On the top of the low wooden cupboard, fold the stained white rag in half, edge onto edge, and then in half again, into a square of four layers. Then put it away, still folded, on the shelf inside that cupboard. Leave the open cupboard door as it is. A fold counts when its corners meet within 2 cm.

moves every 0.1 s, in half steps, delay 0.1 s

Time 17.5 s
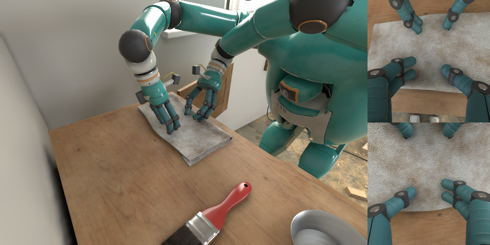C535 R488586368525597506555491417040t500471645i512528647m488528646e489520437 L508585382454574451445520581040t500529645i512472647m488472646e559507348

hold
L500502500500502500500
Rm500499501
L500502500500500500500
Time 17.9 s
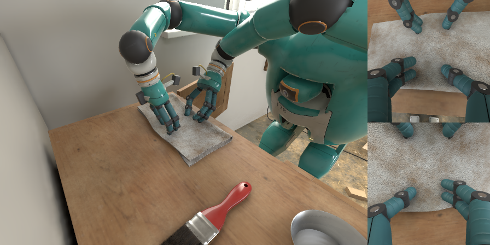C535 R488586368525597506555491417040t500471645i512528647m488528646e488520437 L508586382453574452446519582040t500529645i512472647m488472646e559508348

hold
hold
R500506500 L500504500
hold
L500504500
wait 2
Rt500505501i500494500m500494500 Lt500496500i500505500m500505500
L501504498
Rt500505500 L501506498t500496500i500505500
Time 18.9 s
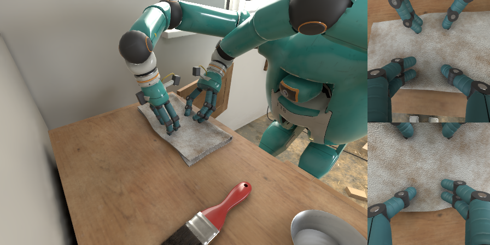C535 R488586368525597506555491417037t500472646i512526647m488526647e488520437 L508586382453574452446519582037t500527645i512474647m488473646e559508348

Rt500506500i500494500m500494500 Lt500496500i500505500m500505500
Rt500506500i500494500m500494500 Lt500496500i500505500m500505500
Rt500506500i500494500m500494500 Lt500496500i500505500m500505500
Rt500506500i500494500m500493500 Lt500496500i500505500m500505500
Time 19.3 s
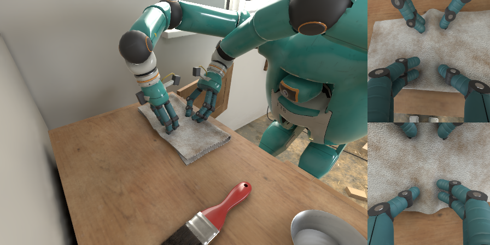C535 R488586368525597506555491417026t500477646i512520647m488522647e488520437 L508587382453574452446519582028t500523645i512479647m488477647e559508348

Rt500506500i500494500m500493500 Lt500496501i500505500m500505500
R500506500500500500500t500506500i500494500m500493500 L500506500t500496501i500505500m500506500
Rt500506500i500494500m500493499 Lt500496500i500505500m500506500
R499506502t500506499i500494499m500492499 Lt500495500i500505500m500506500
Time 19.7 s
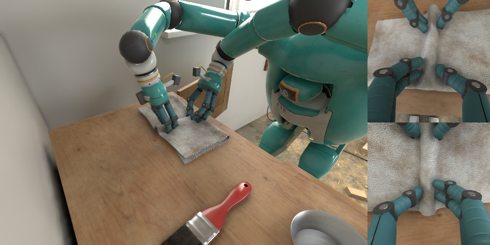C535 R488586368525597506555491417013t500484646i512513647m488516648e488520437 L509587382453574451446519582018t500518646i512485647m488481647e559508348

R499506502500500500500t500506499i500493499m500492499 Lt500494500i500505500m500507499
Rt500506499i500493499 Li500505500m500505499
Rt500506500m500498499 Lt500495500i500505500m500502499
Rt500501500i500493499 Lt500494500i500506500
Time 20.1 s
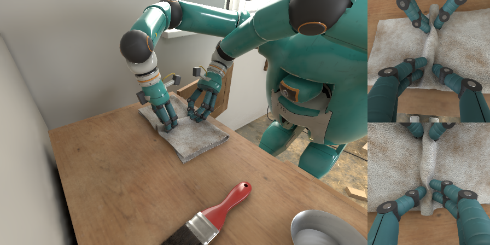C535 R488586368525597505555491417006t500488646i512509648m488512648e488520437 L509587382453574451446520582010t500513646i512490647m488483648e559508348

Rt500500499i500492499 Lt500493499i500506499
Rt500507497i500493497m500493498 Lt500495499i500507499
Rt500517492i500487493m500486495 Li500504498m500503499
Rt500526487i500481489m500479491 L500504500t500488495i500510496m500510497
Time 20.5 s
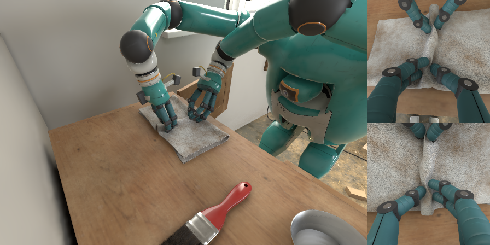C535 R488586368525597506555491417006t500487646i512507648m488513647e488520437 L508587382453574451446520582006t500510647i512493648m488482647e559508348

Rt500527485i500479488m500479490 Lt500479489i500516492m500517494
L500506500t500474484i500521489m500522491
R498508501 Lt500475485
hold
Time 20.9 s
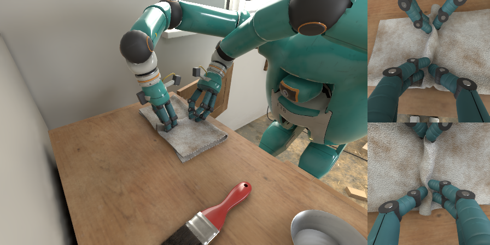C535 R488586368525597506555491417001t500490645i512507647m488510646e488520437 L508587381453574451446520582000t500507645i512494647m488486646e559508348

hold
R502484494 L502482494
R504458486 L505456487
R508426477 L508426477
R511406474502502501500 L509406473
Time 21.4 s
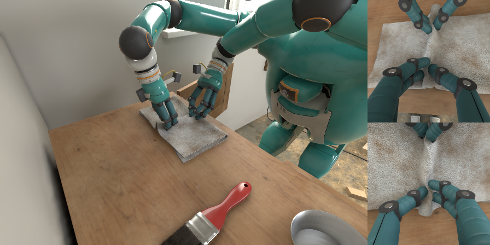C535 R489582366525597506555491417001t500490645i512507647m488509646e489519436 L509582380454574451446520582000t500507645i512494647m488487646e560505346

R511396474 L509396473500502500500
R510394478501502498500 L508394475501504498500
R510394478501504498500 L511394474501504498500e529462452
R512398470500504500500 L515400467500504500500e530468448
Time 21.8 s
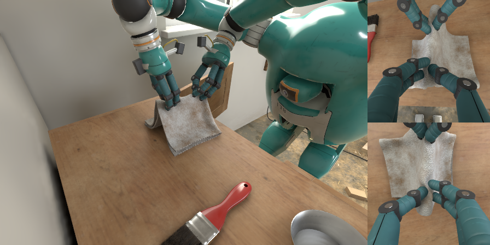C535 R491560361525597506554491416001t500490645i512507647m488509646e492510431 L511561374453574453447519583000t500507645i512494647m488487646e566493337

R517418451502508501500 L523418444500506500500
R524442430500510500500 L530440423500510500500
R530470415500512500500 L536470408500512500500
R529494419500512500500 L533496412500512500500
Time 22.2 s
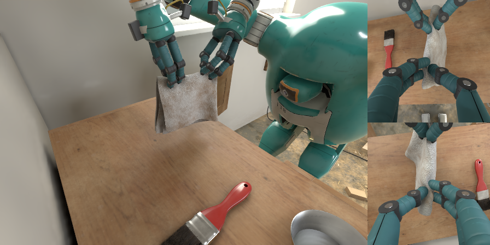C535 R494542351526597505549491413000t500490645i512507647m488509646e497503419 L515543363450574455452519585000t500507645i512494647m488487646e575486322

R512530464499510502500 L514530456498508499500
R488558515 L491558510
R470570550 L475568549
R468568560 L468568560
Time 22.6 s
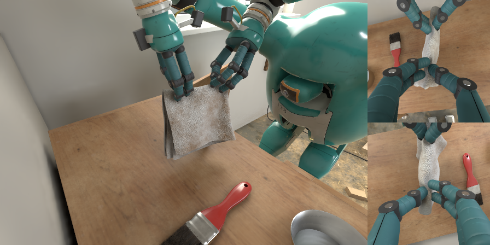C535 R496549344525597503544491410000t500491645i512507647m488509646e496507416 L517550355447574458457519588000t500507645i512494647m488488646e576490314

R470566560 L470566560
R469566562e476522560 L472566561
R469566564e482520561 L469566562e459536564
R469564562 L469566564
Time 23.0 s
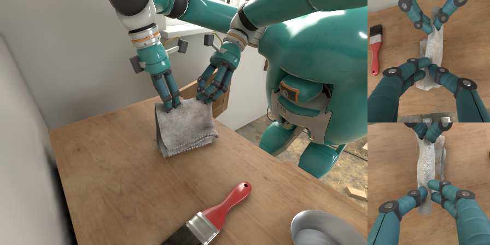C535 R490564357525597503544491410000t500491645i512507647m488509646e491512430 L511564368448574458457520588000t500507645i512494647m488488646e565499327

R469562562 L469562562
R469560562 L469560562
R469552562 L469552562
R470544558 L470542558
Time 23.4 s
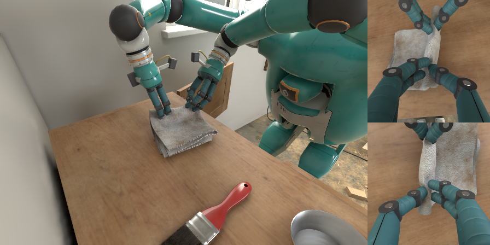C535 R483577371526597503543491410000t500491645i512507647m488509646e489517443 L504578382448574458457520588000t500507645i512494647m488488646e559509342

R475532549 L475532549
R482522539 L482524539
R488512522502500501500 L490512522
hold
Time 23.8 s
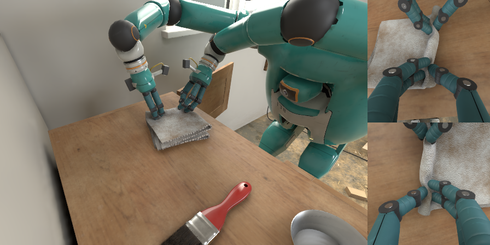C535 R479583380526597502544491410000t500491645i512507647m488509646e489519449 L500584391448574458457520588000t500507645i512494647m488488646e557514351

R500500500
R500500500
Rt500524486i500480489m500481491 Lt500477486
Rt500514492i500490494m500490495 Lt500488492i500510494m500508496
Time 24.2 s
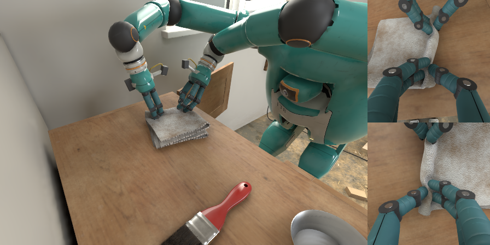C535 R478583381525597503543492410000t500491645i512507647m488510646e489519449 L500584392448574458457520588000t500507645i512494647m488488646e557514352

Rt500493499i500510499m500508499 Lt500509499i500490499m500493500
Rt500478500i500522499m500521500 Lt500524500i500478500m500482501
Rt500475501i500525500m500523501 Lt500526501i500475501m500480502
Rt500478500i500521500m500522500 Lt500521501i500478501m500481501
Rt500491500i500510500m500516499 Lt500509500i500489500m500486500
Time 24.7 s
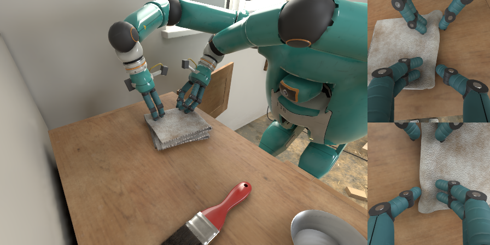C535 R478584381525597503543492410039t500471645i512527646m488527647e489519449 L500584392448574458457519588039t500529645i512475647m488472647e557514351

Rt500499500i500503500m500511499 Lt500502500i500496500m500494500
Rm500506500 Lm500501500
Ri500499500m500502500 Lt500499500m500504500
Rm500495501 Lm500504500
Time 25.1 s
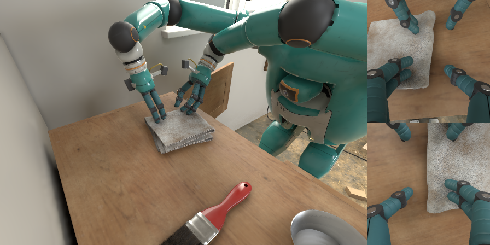C535 R478584381525597503543492410053t500466645i512533646m488539646e489519449 L500584392448574458457519588051t500534645i512468647m488465647e557514351

Rm500493501
R500498500 L500498500
R500480500m500496500 L500480500
R500458500m500497500 L500456500
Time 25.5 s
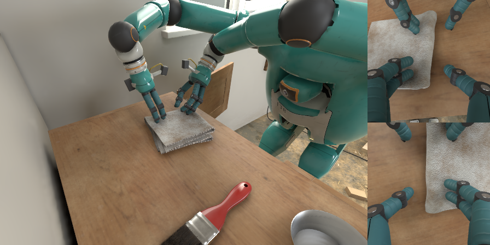C535 R478583381525597503543492410050t500467645i512532646m488534647e489519449 L500584392448574458457519588049t500534645i512468647m488467647e557514351

R502436501 L506432493502500499500
R506430500m500499500 L517420484505500495500
R507446498502500501500 L539434461513500489500
R507472498503500503500 L559456441521498483500
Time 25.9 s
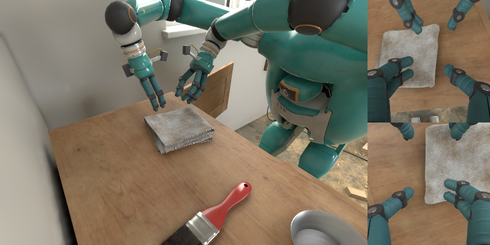C535 R479571381525597503543492410048t500467645i512532646m488532647e490515449 L501571390449576460457518589049t500533645i512468647m488468647e559507347

R507486498505500503500 L566468428524496479500
R509488498505500505500 L569472427524496477500
R511490499 L570472429524496477500e545488390
R511490497503500503500e503488495 L570474429524496477500
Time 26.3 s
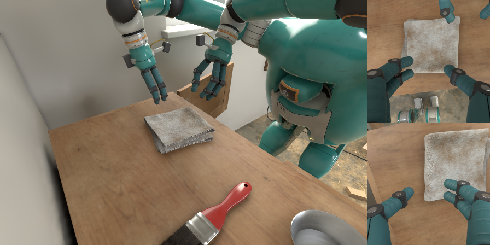C535 R480567381522597506544495410048t500467645i512532646m488532647e490512448 L515563376460588473458509590049t500533645i512468647m488468647e565501323

R513490497505500503500e504482491 L571474427523496477500
R513492497505498505500e503488495 L571474427522496479500
R513494497501498502500 L572474430514498485500
R515494498498500499500 L572476430
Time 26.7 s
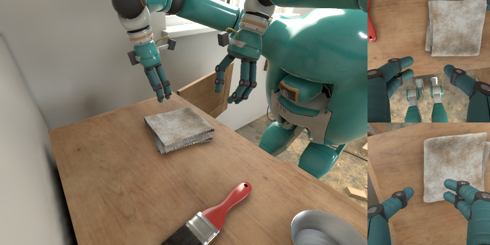C535 R483565380519598509544500410048t500467645i512532646m488532647e491510447 L532556359476596489456499590049t500533645i512468647m488468647e581501297

R515496500497500497500 L572478430
R515498500497500497500 L572478430
R515498498496500499500 L572476430501498498500e589494445
R517498496496500499500 L572476430e598494449
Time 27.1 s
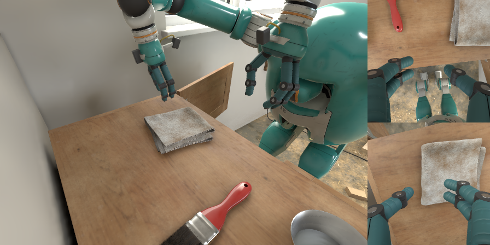C535 R486564380520598507544497410048t500467645i512532646m488532647e491509449 L547551344477597490456499590049t500533645i512468647m488468647e599500283

R519498497495500497500 L571476432
R519498499 L571478432
R515498500497500497500 L567480435
R513498497 L561482441
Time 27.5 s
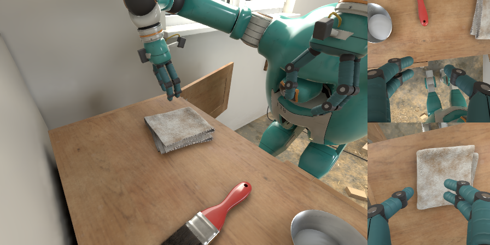C535 R490563379522598504544494410048t500467645i512532646m488532647e492509450 L561546331477597490456499590049t500533645i512468647m488468647e616501275

R511498499498500499500 L547484456
R509498498498500499500 L530490473
L514496487
R500502500
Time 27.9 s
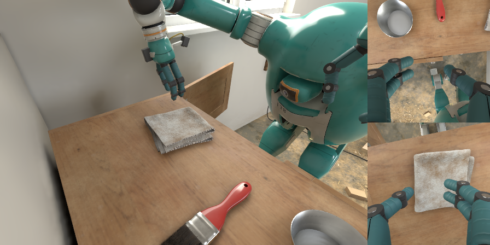C535 R492563379522597502544492411048t500467645i512532646m488532647e492509451 L572543320477597490456499590049t500533645i512468647m488468647e633503272

hold
hold
L481504501500510506500
L460508504501524513500e497508497
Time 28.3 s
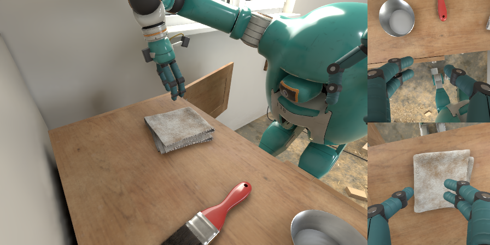C535 R492563379522597502544492411048t500467645i512532646m488532647e492509451 L572543320478597490456499590049t500533645i512468647m488468647e633503272

L436514506499536520500e493514494
L419520510499546527500e490524491
L408522511500552531500
L404522510502554533500
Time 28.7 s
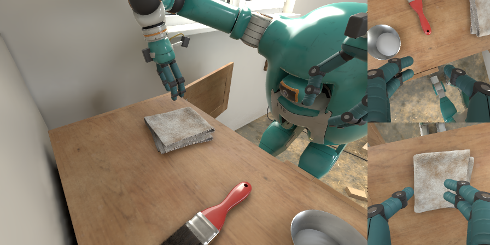C535 R492563379522597502544492411048t500467645i512532646m488532647e492509451 L559546322463593497480495598049t500533645i512468647m488468647e631506271

L402522510501556535500
L402522510499556535500
L407522509500552533500
L416520507501546529500
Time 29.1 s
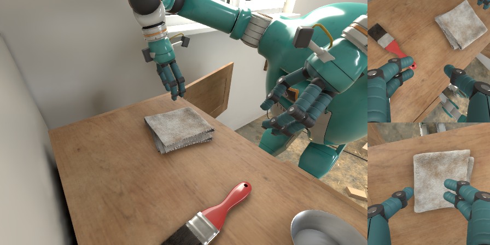C535 R492563379522597502544492411048t500467645i512532646m488532647e492510451 L537550325445582518522494597049t500533645i512468647m488468647e627516268

L434514506500536523500e474534497
L458510503500524516500e486520498
L479506503500512508500
hold
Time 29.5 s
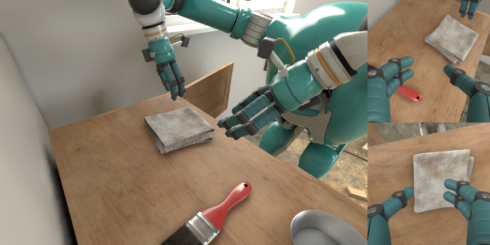C535 R492563379522597502544492411048t500467645i512532646m488532647e492509451 L523554327439571534549500587049t500533645i512468647m488468647e621523268

hold
hold
R499524496500502500500
R496550491500506500500
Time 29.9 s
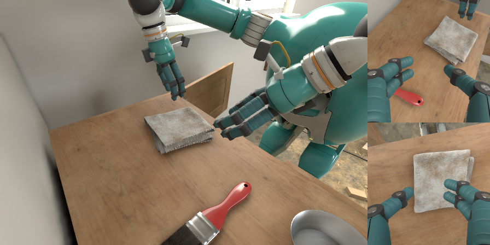C535 R492563379522597502544492411048t500467645i512532646m488532647e492509451 L522554327439571535550500587049t500533645i512468647m488468647e621523268

R497568489500508500500
R497572489500508500500
R498566493
R499552498
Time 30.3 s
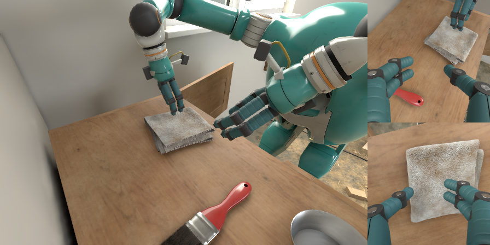C535 R492576377523597502540492409048t500467645i512532646m488532647e490514449 L522554327439571535550500587049t500533645i512468647m488468647e621523268

R500528500
hold
R500500500
hold
